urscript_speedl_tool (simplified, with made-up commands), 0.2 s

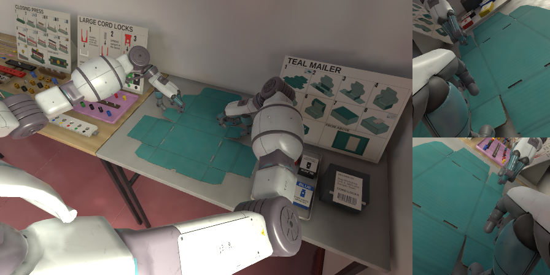R 87 714 677, -7 100 5, -90 -9 42, 37, tips 24 18 140, 23 96 142, 8 54 93. L -170 714 802, 9 100 -4, -91 10 41, 36, tips 24 -19 140, 23 -96 142, 8 -54 93. Base. Camera 1548, -2 74 67, 100 3 0

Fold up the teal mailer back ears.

right: speedl(in_tool([0.001, 0.019, -0.031, 0.00, 0.00, 0.00]), a=5)
right: rq_move(210)
right: set_thumb([0.000, 0.000, 0.000])
right: set_index([0.000, 0.000, 0.000])
right: set_middle([0.000, 0.000, 0.000])
left: speedl(in_tool([0.000, -0.019, -0.032, 0.00, 0.00, 0.00]), a=5)
left: rq_move(212)
left: set_thumb([-0.005, -0.004, -0.003])
left: set_index([0.000, 0.000, 0.000])
left: set_middle([0.000, 0.000, 0.000])
set_base([0.000, 0.000, 0.00])
